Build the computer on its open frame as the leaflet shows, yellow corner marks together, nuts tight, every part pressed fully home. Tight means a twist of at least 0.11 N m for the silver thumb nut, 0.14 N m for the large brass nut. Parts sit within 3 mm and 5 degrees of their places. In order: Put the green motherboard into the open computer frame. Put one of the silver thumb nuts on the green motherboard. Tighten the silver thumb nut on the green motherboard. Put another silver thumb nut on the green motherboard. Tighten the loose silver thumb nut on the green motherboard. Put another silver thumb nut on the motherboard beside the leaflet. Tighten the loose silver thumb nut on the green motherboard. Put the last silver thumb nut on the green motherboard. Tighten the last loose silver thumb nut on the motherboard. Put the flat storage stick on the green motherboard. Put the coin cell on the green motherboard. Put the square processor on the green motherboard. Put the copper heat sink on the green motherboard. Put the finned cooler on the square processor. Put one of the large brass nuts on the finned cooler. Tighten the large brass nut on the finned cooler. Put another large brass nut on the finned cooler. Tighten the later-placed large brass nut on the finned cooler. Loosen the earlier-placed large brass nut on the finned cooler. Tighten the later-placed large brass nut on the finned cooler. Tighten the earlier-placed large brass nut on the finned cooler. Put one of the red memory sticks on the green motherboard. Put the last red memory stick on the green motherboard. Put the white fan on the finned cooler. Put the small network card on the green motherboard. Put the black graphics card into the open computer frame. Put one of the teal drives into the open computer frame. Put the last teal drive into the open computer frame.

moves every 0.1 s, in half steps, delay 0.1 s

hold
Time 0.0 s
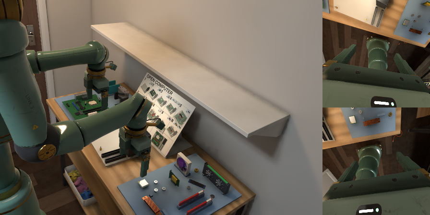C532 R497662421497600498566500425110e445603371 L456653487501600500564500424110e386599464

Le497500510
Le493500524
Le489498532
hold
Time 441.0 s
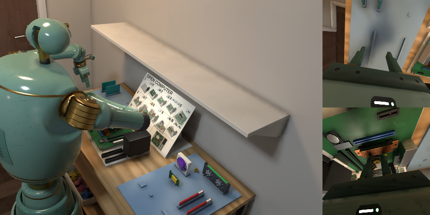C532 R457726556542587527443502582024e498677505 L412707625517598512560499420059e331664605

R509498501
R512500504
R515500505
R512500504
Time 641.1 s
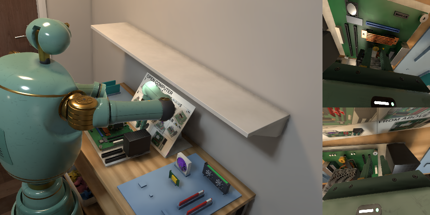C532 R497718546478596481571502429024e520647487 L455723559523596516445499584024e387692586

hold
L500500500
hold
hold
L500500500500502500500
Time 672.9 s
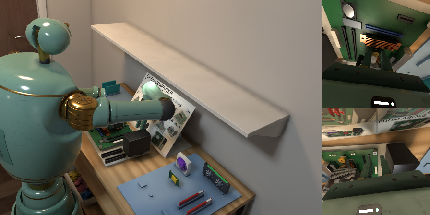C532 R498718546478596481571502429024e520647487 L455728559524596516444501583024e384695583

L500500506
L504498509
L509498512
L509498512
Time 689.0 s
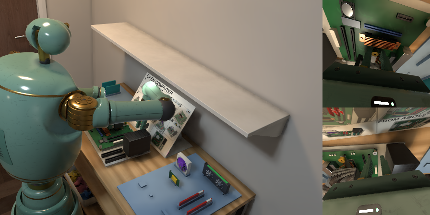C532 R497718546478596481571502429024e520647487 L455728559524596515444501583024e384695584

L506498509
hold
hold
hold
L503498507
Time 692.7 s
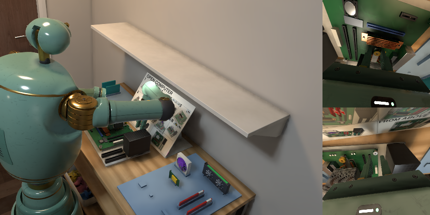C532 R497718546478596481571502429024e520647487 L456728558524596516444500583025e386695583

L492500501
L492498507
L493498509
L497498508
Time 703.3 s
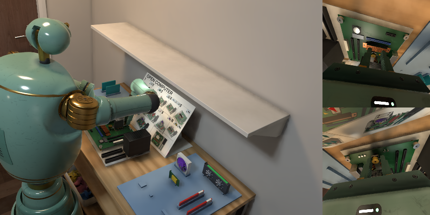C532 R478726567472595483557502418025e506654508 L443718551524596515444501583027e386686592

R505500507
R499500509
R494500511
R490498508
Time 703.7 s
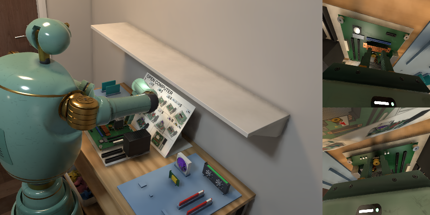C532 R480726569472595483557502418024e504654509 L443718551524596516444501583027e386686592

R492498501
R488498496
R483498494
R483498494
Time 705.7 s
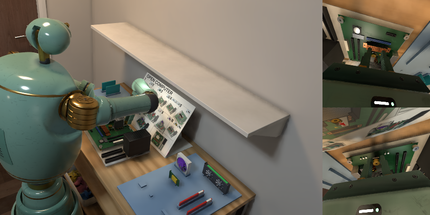C532 R480726569472595483557502418024e504654509 L443718551524596516444501583027e386686592

R492498501
R488498496
R483498494
R483498494
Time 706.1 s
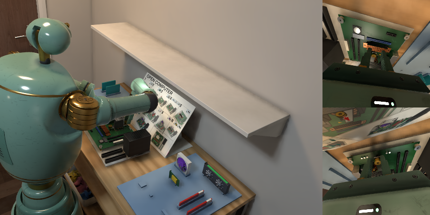C532 R478726569473595483557502418024e504654510 L443718551524596515444501583027e386686592

R484500493
R489500494
R495498493
R501498491
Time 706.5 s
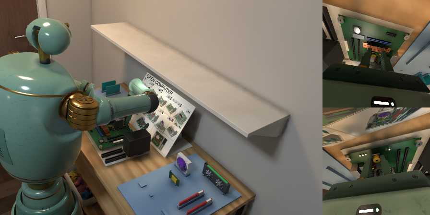C532 R476726567473595483557502418024e505654509 L443718551524596515444501583027e386686592

R506498489
R507500491
R507500497
R511500500
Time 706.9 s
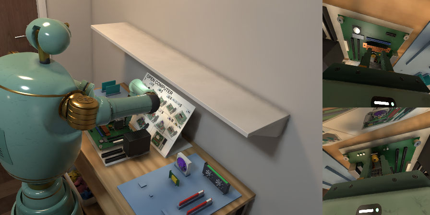C532 R476726566472595483557502418025e506654507 L443718551524596515444501583027e386686592

R516500502
R519500503
R519500505
R513500506
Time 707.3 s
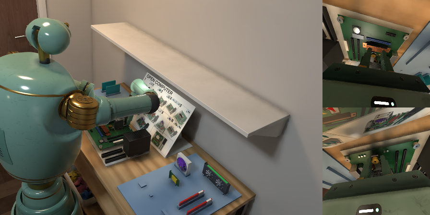C532 R478726567472594483557503418025e506654508 L443718551524596515444501583027e386686592

R505500507
R497498508
R493498509
R492498507
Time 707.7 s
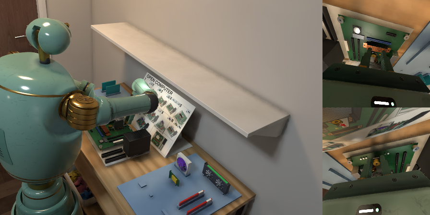C532 R480726569472595483557502418024e504655509 L443718551524596516444501583027e386686592

R492498501
R491498499
hold
hold
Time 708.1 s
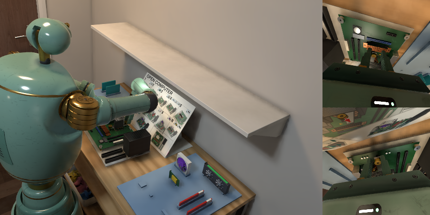C532 R479726569473595483557501418025e503654510 L443718551524596516444501583027e386686592

hold
R488498498
R483498494
R480498493
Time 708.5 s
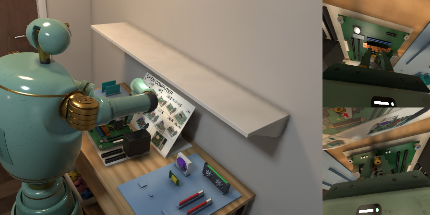C532 R478726569473595483557501418025e504654510 L443718551524596515444501583027e386686592

R483498494
R493498492
R498498490
R504500490
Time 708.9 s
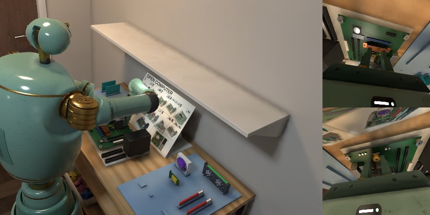C532 R476726567473595483557502418024e505654509 L443718551524596515444501583027e386686592

R509500490
R509500494
R510500498
R514500503
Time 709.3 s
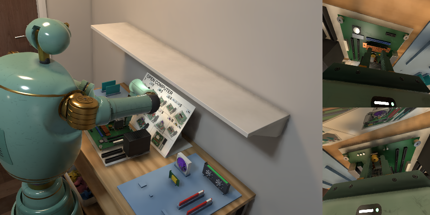C532 R477726566472595483557502418025e506654507 L443718551524596515444501583027e386686592

R517500504
R517500504
R517500504
R510498504
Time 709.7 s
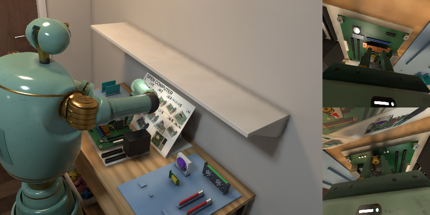C532 R479726568472594483557503418025e505655508 L443718551524596515444501583027e386686592

R502498506
R497498508
R493498509
R491500506
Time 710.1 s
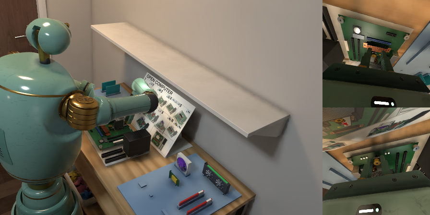C532 R479726569472595483557502418024e504655509 L443718551524596516444501583027e386686592

R490500497
R487500494
R484500493
R482500492e504492499
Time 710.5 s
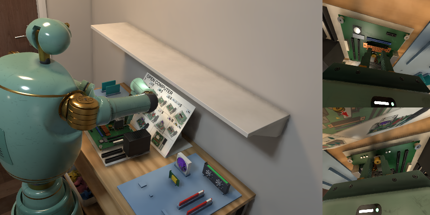C532 R478726569473595483557502418025e504654510 L443718551524596515444501583027e386686592

R484498493
R491498493
R496498491
R503498490
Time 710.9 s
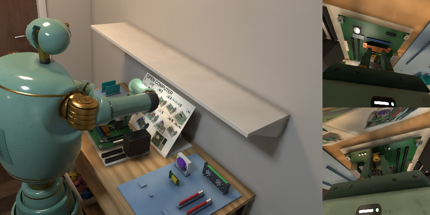C532 R476726567473595483557502418024e505653509 L443718551524596515444501583027e386686592

R506498489
R509498494
R511498500
R514500503
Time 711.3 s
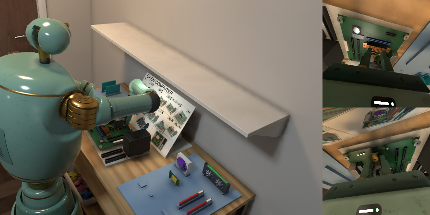C532 R477726566472595483557502418025e506653508 L443718551524596515444501583027e386686592

R517500504
R517500506
R517500504
R509500505
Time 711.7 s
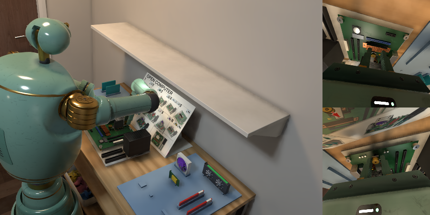C532 R479726568472594483557503418025e505654508 L443718551524596515444501583027e386686592

R501500508
R496498510
R493498509
R493500503
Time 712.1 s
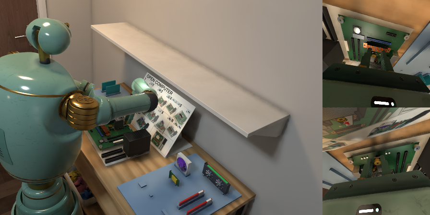C532 R479726569472595483557502418024e504654510 L443718551524596515444501583027e386686591

R489500500
R486500497
R483498494
R481498495
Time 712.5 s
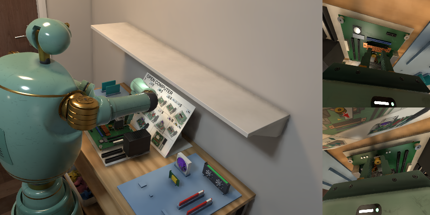C532 R478726569473595483557501418025e504654510 L443718551524596515444501583027e386686591

R483498496
R489500494
R497500493
R503498490
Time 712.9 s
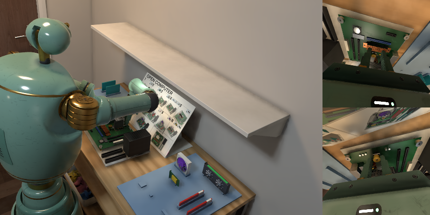C532 R476726567473595483557502418024e504653509 L443718551524596515444501583027e386686592

R506498489
R506498493
R508500499
R512500502
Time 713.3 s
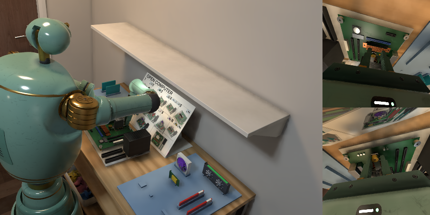C532 R477726566472595483557502418024e506653508 L443718551524596515444501583027e386686592

R515500505
R517500504
R515498505
R509498505
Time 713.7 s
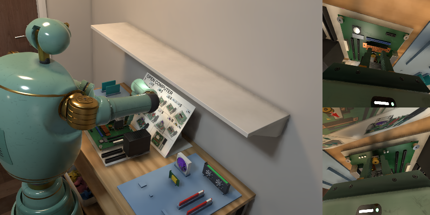C532 R479726568472595483557503418025e505654508 L443718551524596515444501583027e386686592

R500498506
R495498509
R493498509
R493500505
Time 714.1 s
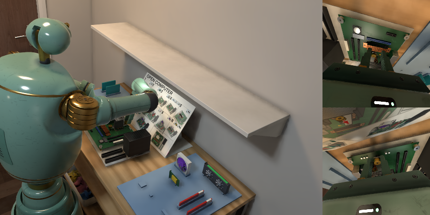C532 R479726569472595483557502418024e504654510 L443718551524596515444501583027e386686592

R489500500
R486500497
R483500494
R480500493
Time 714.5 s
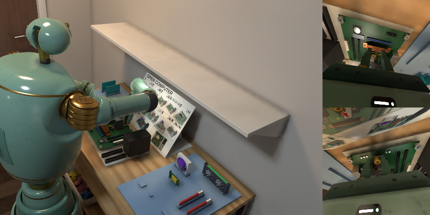C532 R478726569473595483557501418025e504654510 L443718551524596515444501583027e386686591

R483498494
R493498494
R501498491
R504498490
